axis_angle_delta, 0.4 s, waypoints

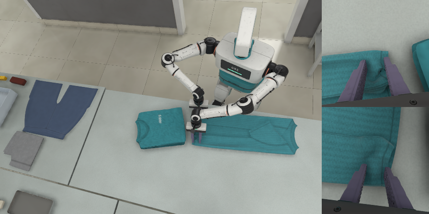R 422 -110 819, 16 8 -98, 44 -90 0, 37. L 598 -25 820, 32 15 -94, 43 -90 0, 37. Base. Camera 1039 354 2540, -27 -38 -88, -57 80 -18

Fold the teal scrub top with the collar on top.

right position: 0.0 0.0 -0.3; rotation: -0.10 0.99 0.02 0.4; gripper: 3.1
left position: 0.0 0.0 -0.2; rotation: -0.23 0.97 0.00 0.4; gripper: 3.0
base: 0.0 0.0 0.0
